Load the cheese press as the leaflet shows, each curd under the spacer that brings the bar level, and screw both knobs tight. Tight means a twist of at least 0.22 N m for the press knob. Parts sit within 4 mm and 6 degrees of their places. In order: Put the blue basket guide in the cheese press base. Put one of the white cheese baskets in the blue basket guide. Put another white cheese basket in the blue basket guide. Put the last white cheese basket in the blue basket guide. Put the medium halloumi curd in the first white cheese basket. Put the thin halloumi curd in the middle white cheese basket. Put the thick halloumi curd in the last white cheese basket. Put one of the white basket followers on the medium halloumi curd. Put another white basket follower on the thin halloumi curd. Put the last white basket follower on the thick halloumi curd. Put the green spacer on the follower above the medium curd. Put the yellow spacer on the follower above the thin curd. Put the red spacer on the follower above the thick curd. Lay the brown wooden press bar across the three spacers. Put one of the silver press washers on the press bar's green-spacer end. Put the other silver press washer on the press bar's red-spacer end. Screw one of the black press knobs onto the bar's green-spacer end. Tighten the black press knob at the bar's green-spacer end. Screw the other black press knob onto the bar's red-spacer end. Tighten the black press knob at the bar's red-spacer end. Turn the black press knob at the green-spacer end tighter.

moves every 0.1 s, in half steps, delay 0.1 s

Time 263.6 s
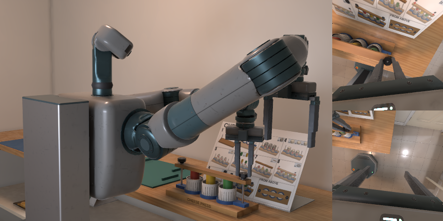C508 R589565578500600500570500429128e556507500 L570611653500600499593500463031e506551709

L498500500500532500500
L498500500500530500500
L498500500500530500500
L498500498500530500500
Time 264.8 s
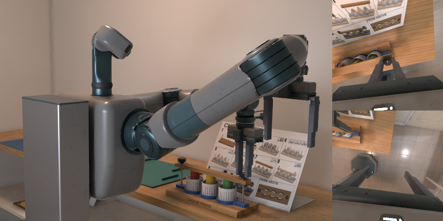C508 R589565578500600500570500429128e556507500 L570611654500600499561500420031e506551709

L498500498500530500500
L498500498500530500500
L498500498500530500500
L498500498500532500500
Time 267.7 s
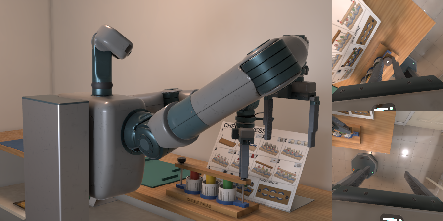C508 R589565578500600500570500429128e556507500 L570611654499600500496500400031e506552709

L498498500500534500500
L498498500500540500500
L498498500500540500500
L498498500500530500500
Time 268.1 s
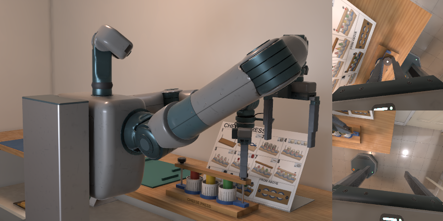C508 R589565578500600500570500429128e556507500 L570611654499600500479500402031e506552709

hold
hold
hold
hold
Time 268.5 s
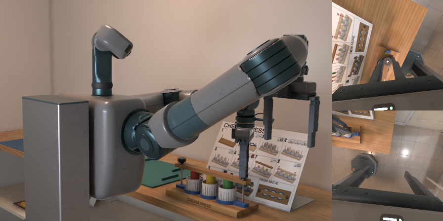C508 R589565578500600500570500429128e556507500 L570611654499600500470499405031e506552709

L498498500500470498514
L498498500500434498500
L496498499500394500500
L496498501500372500500
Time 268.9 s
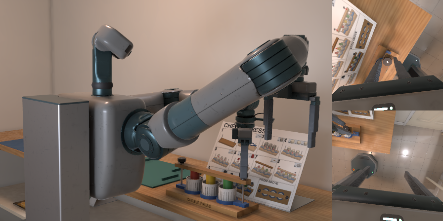C508 R589565578500600500570500429128e556507500 L570611654500600500490500400045e506552709

L496498501500360500500
L496498501500356500500
L496498499500352500500
L496498499500352500500
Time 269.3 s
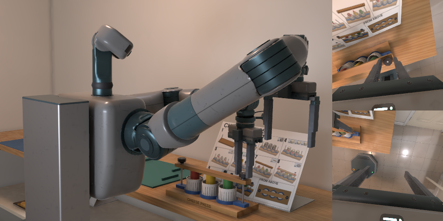C508 R589565578500600500570500429128e556507500 L570611654500600500563500422045e506551709

L496498499500352500500
L496496499500352500500
L496496499498352500500
L498498500500360500500
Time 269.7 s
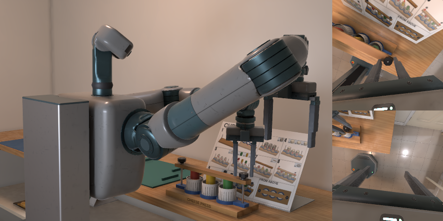C508 R589565578500600500570500429128e556507500 L570611654500600500600500495045e506549709

L498498500500398500500
hold
L496498499
hold
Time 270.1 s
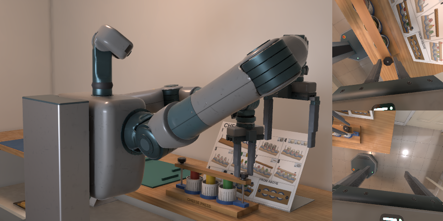C508 R589565578500600500570500429128e556507500 L570611653500600500588500547045e506548709

hold
hold
L498498502500520498476
L498498502500540498500
L496498499500562500500
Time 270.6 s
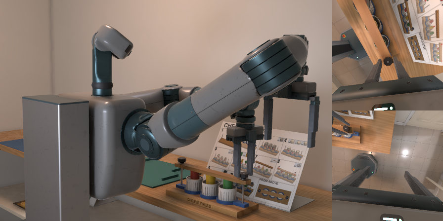C508 R589565578500600500570500429128e556507500 L570611654500600500589500547031e506548709

L496498499500574500500
L496498499500488500500
hold
hold
